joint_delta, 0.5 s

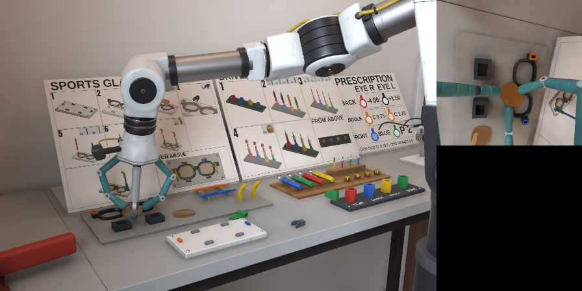R joints 64 -13 -83 52 -130 78 -88, 539 251 -6, 22 1 -98, 88 -43 19, 35, tips 0 -22 167, 22 12 168, -22 12 168. Torso joints 413. Camera -278 584 369, 81 -54 -24, -55 -83 0

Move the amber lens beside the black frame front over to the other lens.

R512505504518508515506485t500504498i493496497m507497497
